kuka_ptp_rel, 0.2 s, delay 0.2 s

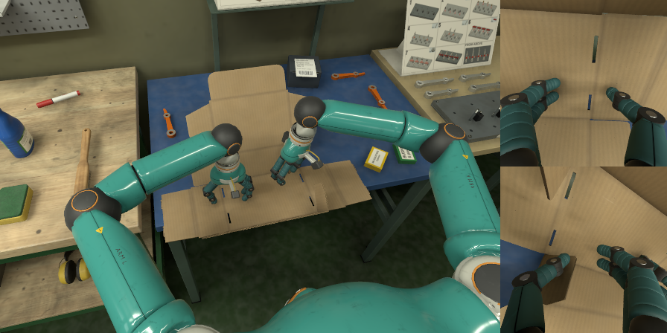R joints 106 50 -67 96 91 -89 -51, 524 -65 903, 4 10 -99, -50 87 6, 40, tips 0 -29 145, 12 27 147, -12 28 147. L joints 103 54 -70 101 89 -90 -20, 504 108 868, 1 0 -100, -1 100 0, 69, tips 0 43 145, 12 -42 146, -12 -46 146. Torso joints 400. Base. Camera 23 181 1608, 60 -17 -78, -23 -97 3

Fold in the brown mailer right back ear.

R: PTP_REL {A1 -0.10, A2 -2.57, A3 -0.46, A4 -4.24, A5 -0.90, A6 0.59, A7 2.43}
R: GRIP(38.1)
L: GRIP(70.8)
